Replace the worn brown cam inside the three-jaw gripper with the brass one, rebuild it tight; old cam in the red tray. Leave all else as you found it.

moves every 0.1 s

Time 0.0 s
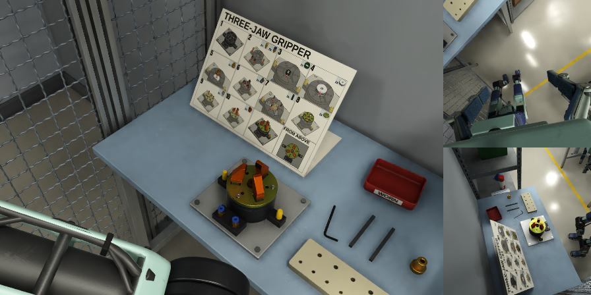C547 R497641277500600500540500408138e414546290

hold
B504499504
B513497513
B526495525
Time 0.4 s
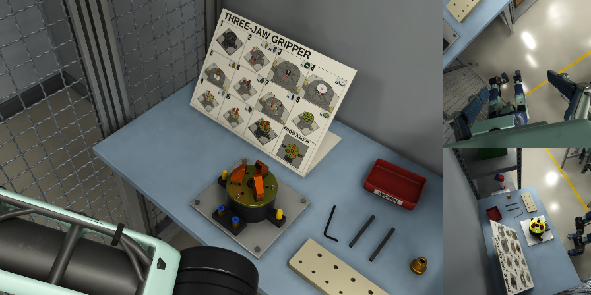C547 R501640281500600500542500409138e416546290

B538493537
B548491547
B556490554
B560490558
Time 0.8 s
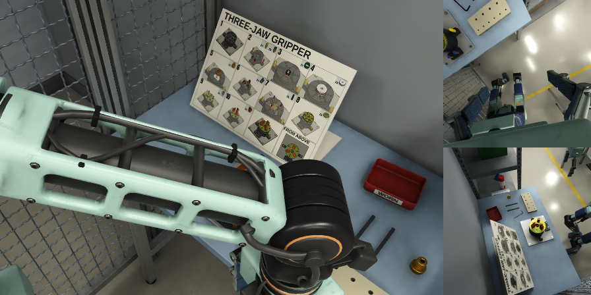C547 R522641303500600500555500416138e434546299

B562490560
B561490560
B558491557
B550492549
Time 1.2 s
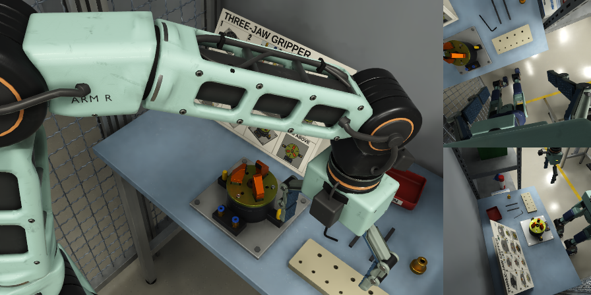C547 R542641333500600500569500427138e457546314

B540493540
B529495529
B517497517
hold
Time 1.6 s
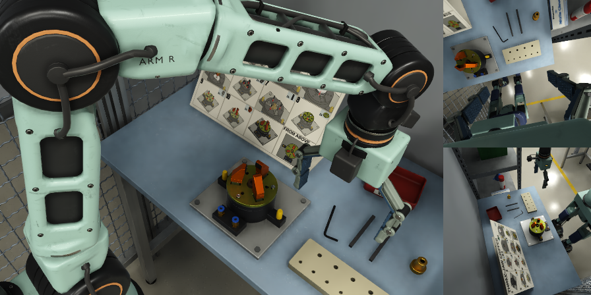C547 R549641348500600499574500433138e467546324

hold
hold
hold
hold
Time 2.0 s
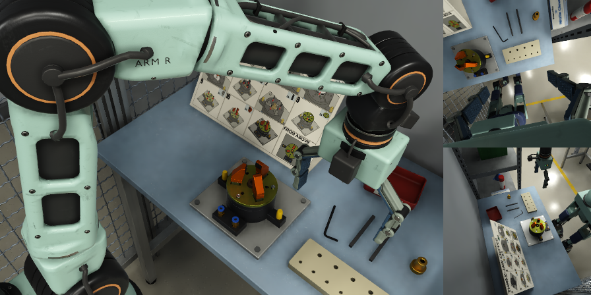C547 R548641347500600500574500433138e467546324

hold
R497503509500500500460
R494507521500500500460
R489512537500501500460
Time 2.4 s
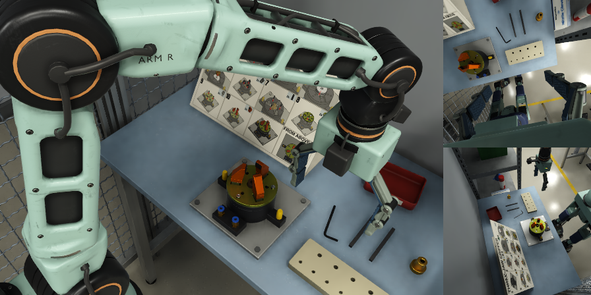C547 R547643353500600500574500433123e467546325

R485517549500501500460
R483520554500501500460
R483520555500501500460
R483520556501501500460
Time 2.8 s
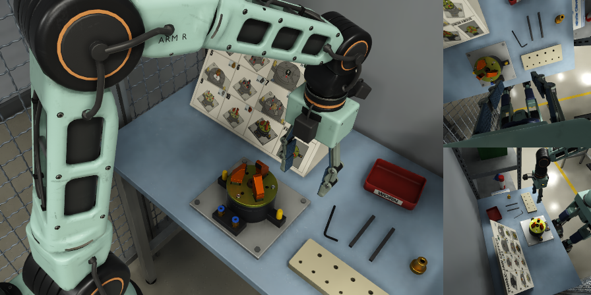C547 R540651377500600499573499431066e470548333

R483520556501501500463
R483521554
R484522549
R488525536
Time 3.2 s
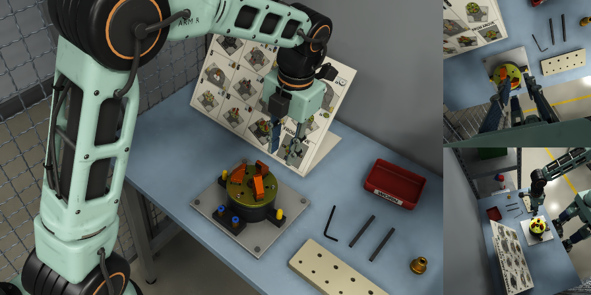C547 R533661399500600499572499431036e474552345

R493526522
R497522511
R499516504
R500508500
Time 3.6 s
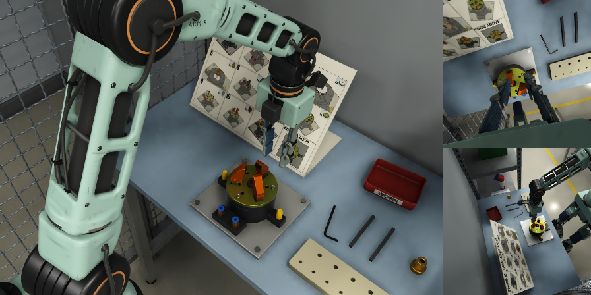C547 R531669403500600499572500431036e476555351

hold
hold
hold
R492500503
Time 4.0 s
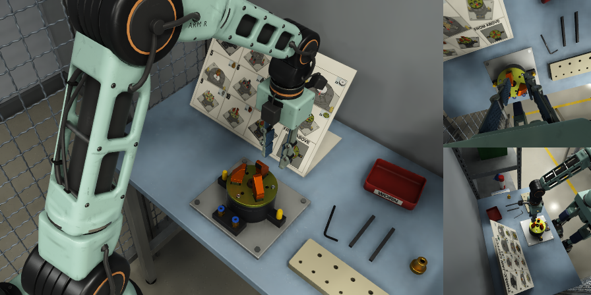C547 R531670403500600500572500431036e476555351

R485500506500499500500
R484500506500498500500
R488500504
R493500503500499500500
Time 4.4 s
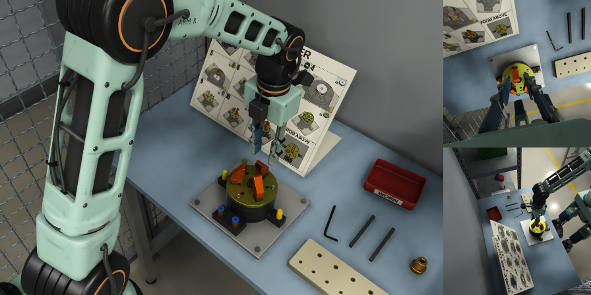C547 R525670405500600500573500432036e474555350

hold
R499500500
hold
R500502500
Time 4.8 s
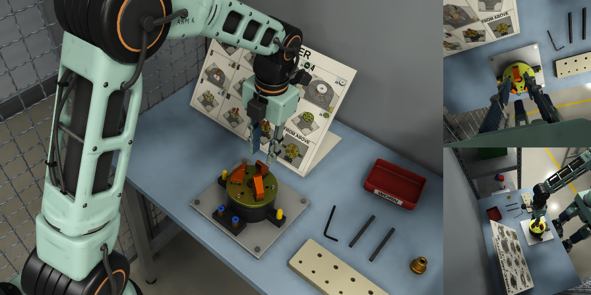C547 R525670406500600500574500432036e473554350

R500511500
R500522499
R500527500
R500526500
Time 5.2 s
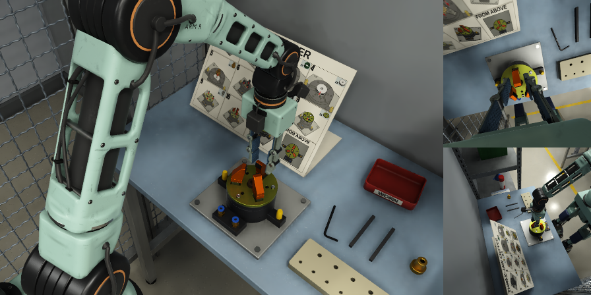C547 R525679406500600500574500432036e475556353

R500518500
R500509500
R499504500
R499504500
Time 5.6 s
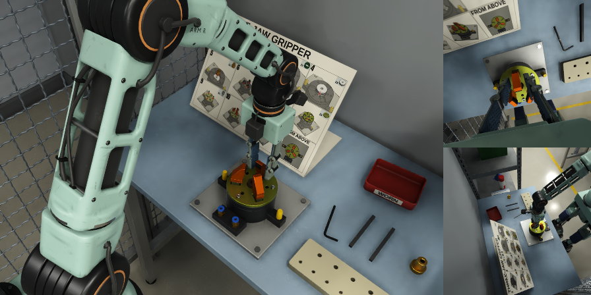C547 R524683406500600500574500432036e477558356

R500503500
R500502500
hold
hold
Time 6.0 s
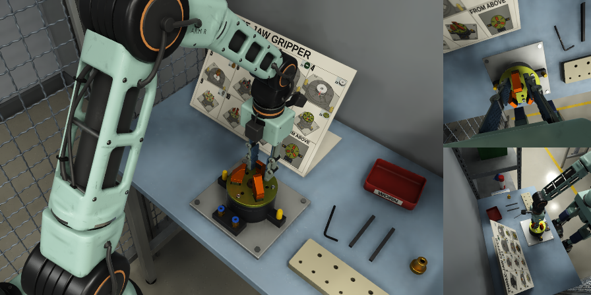C547 R524684406500600500574500432036e477558356

R500500500500500500464
hold
hold
hold
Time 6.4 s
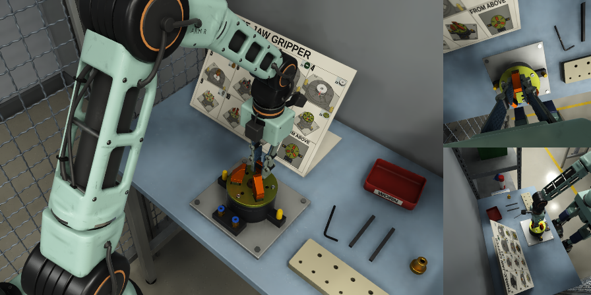C547 R524684406500600500574500432017e477558356

hold
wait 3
R500498500
R500496501
R500492501
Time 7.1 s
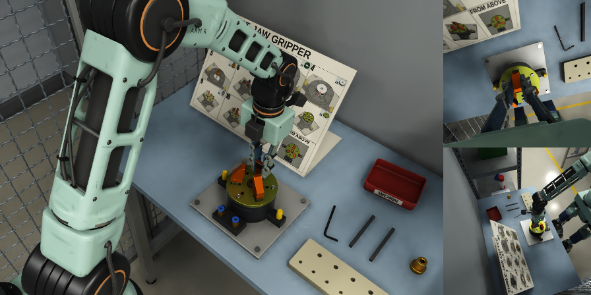C547 R524683406500600500574500432017e477558356

R500488500
R500484500
R500480504
R497483513
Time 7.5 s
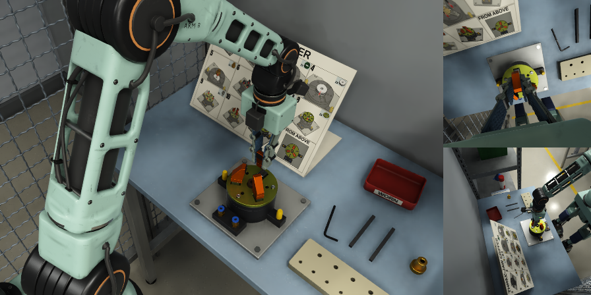C547 R524675407500600500574500432017e475556353

R494491523
R491501533
R489510538
R491522531
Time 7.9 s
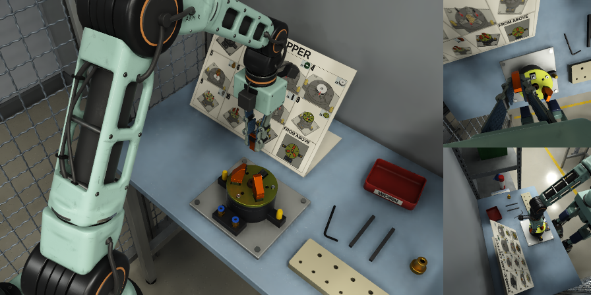C547 R520677421500600499574499433017e475560360

R493532520
R497537508
R499537501
R500530498
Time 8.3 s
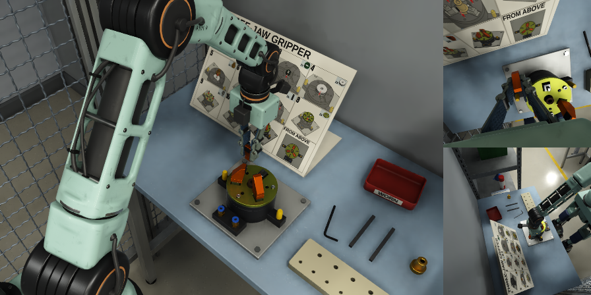C547 R519693424500600499574500432017e478567369

R500519499
R500509500
hold
hold
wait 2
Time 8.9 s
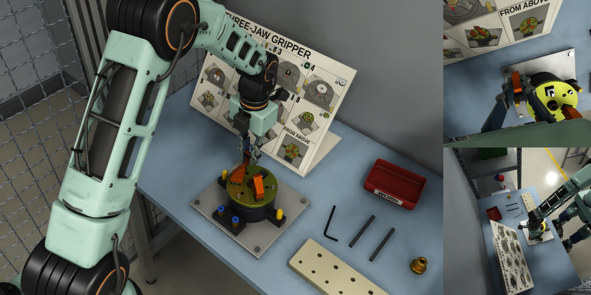C547 R519696424500600500574500432017e480569371

R500505500
R500510500
R500513500e500506507
R500512499
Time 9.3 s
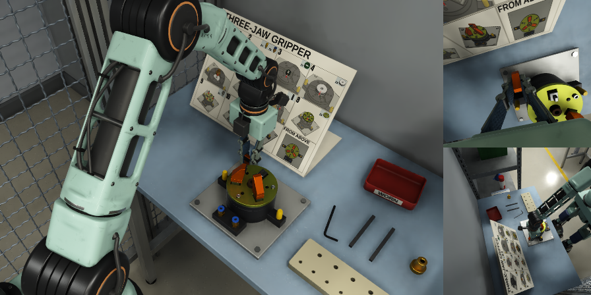C547 R519701424500600500574500432017e480571372

R500509499
R500506500
R500504500
R500504500
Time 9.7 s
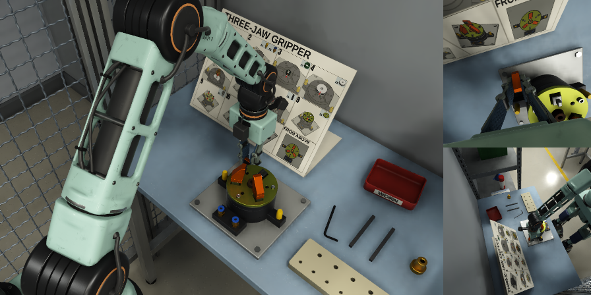C547 R519703424500600500574500432017e481572374

R500503500
R500502500
hold
hold
R500501500500500500515
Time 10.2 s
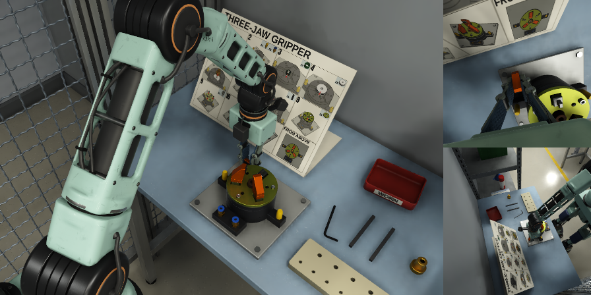C547 R519704424500600500574500432017e481573374

hold
hold
hold
R500495500
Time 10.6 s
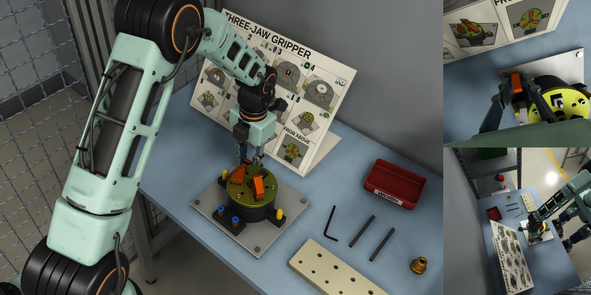C547 R519704424500600500574500432032e481573374

R500485501
R500472500
R499460499
R499452499
